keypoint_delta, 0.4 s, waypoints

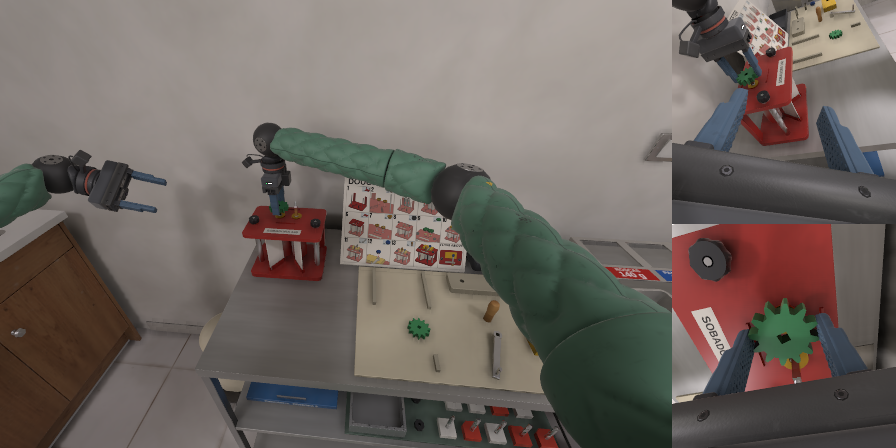R -176 482 761, 1 100 -1, 9 1 100, 57. L -447 366 623, 95 31 8, -11 55 -83, 65. Base. Camera 1564, 0 59 81, 100 -1 0

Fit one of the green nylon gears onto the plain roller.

R500510499501501511500500491 L501499500498501500499502500 B500500500
